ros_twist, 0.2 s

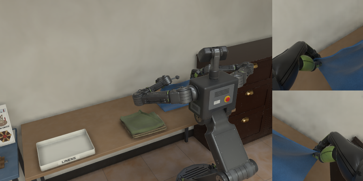R 513 -191 192, 37 16 -92, 92 5 38, 0, tips 16 38 125, 22 51 126, 4 53 126, -12 47 121, -27 49 109. L 516 107 194, 37 -17 -91, -92 6 -39, 0, tips 14 -41 125, 22 -54 126, 4 -49 126, -12 -47 121, -27 -49 109. Base. Camera -1195 1070 1166, 82 -34 -45, -42 -91 -6

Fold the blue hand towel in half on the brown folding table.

right_twist: {linear: {x: 0.014, y: 0.001, z: -0.008}, angular: {x: 0.00, y: 0.00, z: 0.00}}
right_gripper: {position: 0.000}
right_thumb: {thumb_x: 0.000, thumb_y: 0.000, thumb_z: 0.000}
right_index: {index_x: 0.000, index_y: 0.000, index_z: 0.000}
right_middle: {middle_x: 0.000, middle_y: 0.000, middle_z: 0.000}
right_ring: {ring_x: 0.000, ring_y: 0.000, ring_z: 0.000}
right_little: {little_x: 0.000, little_y: 0.000, little_z: 0.000}
left_twist: {linear: {x: 0.014, y: 0.000, z: -0.008}, angular: {x: 0.00, y: 0.00, z: 0.00}}
left_gripper: {position: 0.000}
left_thumb: {thumb_x: 0.000, thumb_y: 0.000, thumb_z: 0.000}
left_index: {index_x: 0.000, index_y: 0.000, index_z: 0.000}
left_middle: {middle_x: 0.000, middle_y: 0.000, middle_z: 0.000}
left_ring: {ring_x: 0.000, ring_y: 0.000, ring_z: 0.000}
left_little: {little_x: 0.000, little_y: 0.000, little_z: 0.000}
cmd_vel: {linear: {x: 0.000, y: 0.000}, angular: {z: 0.00}}
